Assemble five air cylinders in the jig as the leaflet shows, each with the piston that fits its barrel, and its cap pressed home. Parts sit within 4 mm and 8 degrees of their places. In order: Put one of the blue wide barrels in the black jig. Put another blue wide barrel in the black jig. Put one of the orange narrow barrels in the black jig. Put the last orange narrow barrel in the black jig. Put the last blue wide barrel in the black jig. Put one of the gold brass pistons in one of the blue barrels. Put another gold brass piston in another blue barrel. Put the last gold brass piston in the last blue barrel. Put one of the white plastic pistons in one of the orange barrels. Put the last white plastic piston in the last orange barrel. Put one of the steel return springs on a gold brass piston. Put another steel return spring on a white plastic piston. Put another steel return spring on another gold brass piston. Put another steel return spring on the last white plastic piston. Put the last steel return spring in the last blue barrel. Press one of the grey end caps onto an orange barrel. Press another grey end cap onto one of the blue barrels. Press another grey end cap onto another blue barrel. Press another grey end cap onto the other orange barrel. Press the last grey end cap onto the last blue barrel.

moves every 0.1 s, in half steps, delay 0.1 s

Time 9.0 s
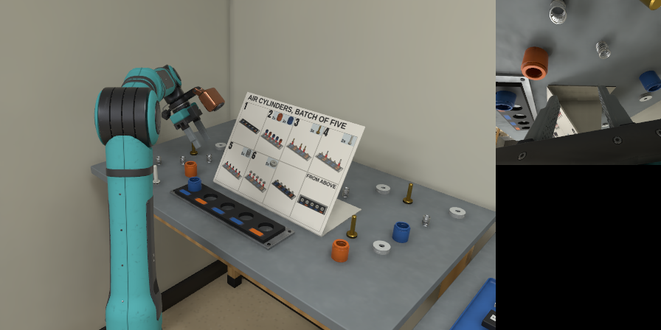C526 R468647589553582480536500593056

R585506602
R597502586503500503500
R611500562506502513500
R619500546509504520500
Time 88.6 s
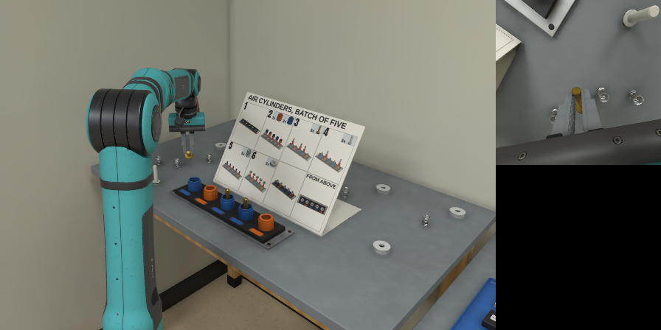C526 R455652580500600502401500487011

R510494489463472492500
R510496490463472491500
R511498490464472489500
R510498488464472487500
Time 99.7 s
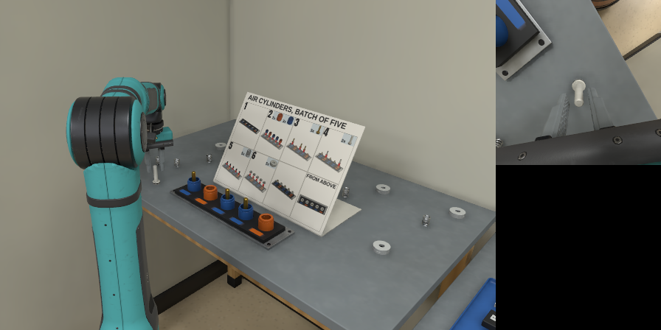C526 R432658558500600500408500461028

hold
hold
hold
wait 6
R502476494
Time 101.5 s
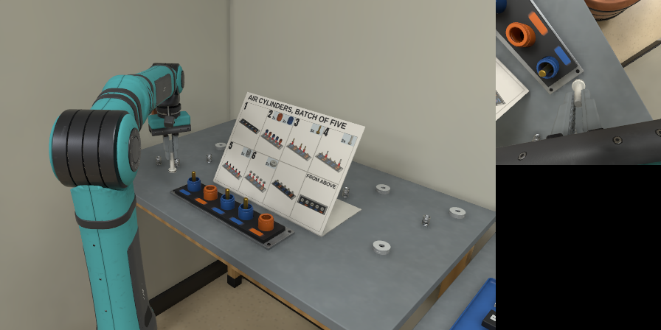C526 R450640542500600500408500461011

R604482409
R605486410498500499500
R607490411
R609488412
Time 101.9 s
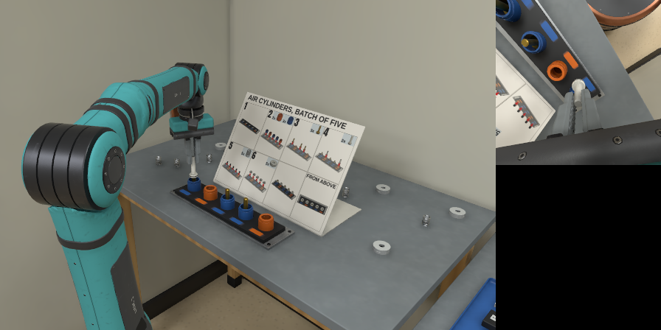C526 R467637528499600500408500461011

R612490410
R612488410
R611488412
R609494412
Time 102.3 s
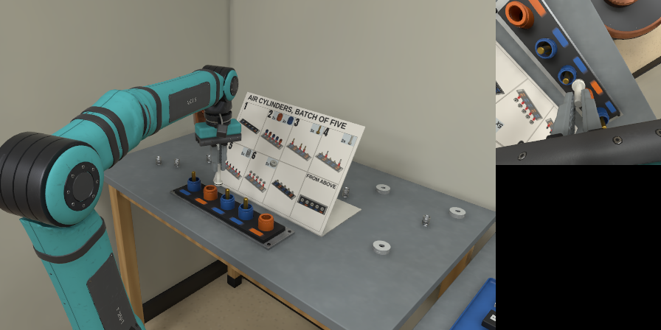C526 R486635513499600500408499461011

R609502412
R609516416
R604528423
R587538439
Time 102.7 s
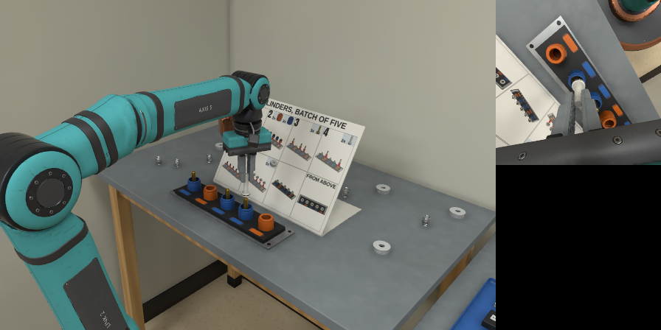C526 R504636499499600500408499461011

R563542453501500498500
R536532472
hold
hold
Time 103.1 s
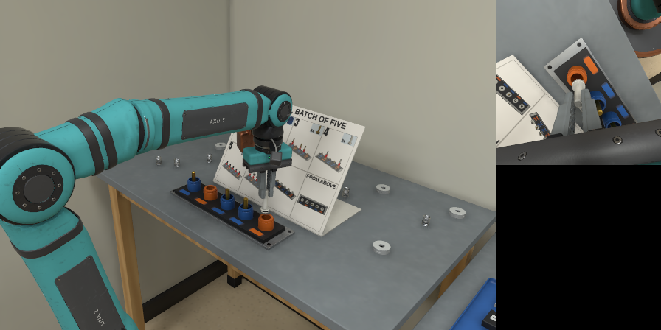C526 R515642492499600501408500461011

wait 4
R497500501
hold
hold
hold
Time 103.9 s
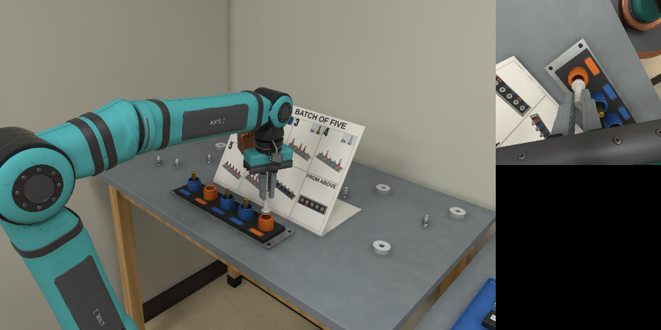C526 R515643492500600500408500461011

R500502496
R500508494
R500522494
R500532496
R499540497
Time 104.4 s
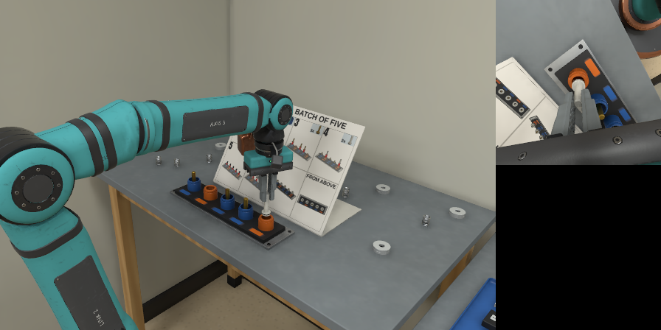C526 R515644491500600500408500461011

R496542498
R496542498
R496538498
R499526497
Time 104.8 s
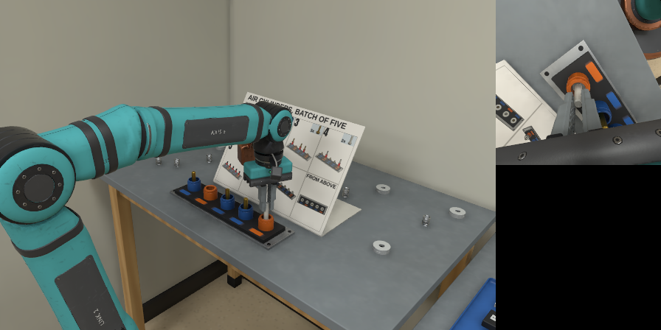C526 R515652491500600500408500461011

hold
hold
hold
R498500499498500499517
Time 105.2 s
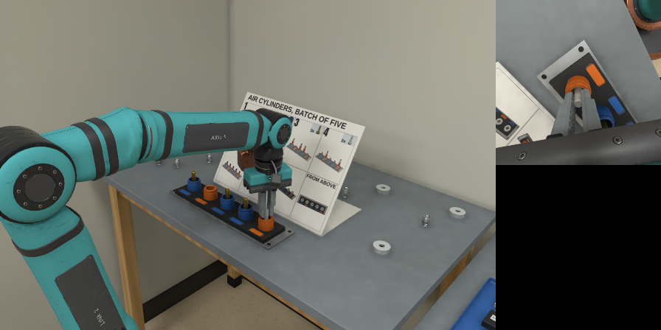C526 R515655491500600501408500461011

hold
hold
hold
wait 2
R499472497
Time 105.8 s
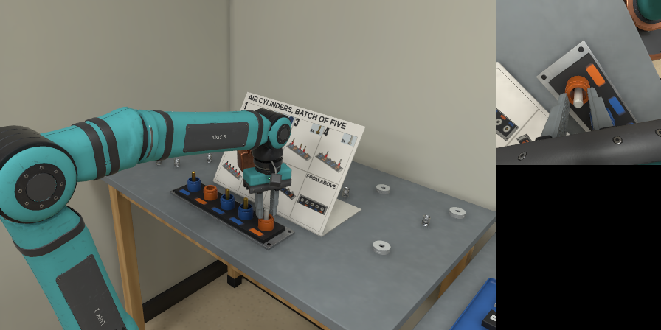C526 R515655491500600500408500461028

R497450501
R487438516500498500500
R475446537498496499500
R456458568496492498500
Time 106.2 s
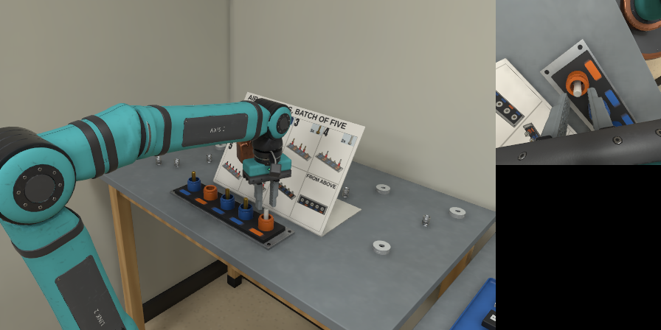C526 R514648492500600500408500461028

R442466593494490498500
R433472610493488497500
R431474618493488497500
R432476620495486497500
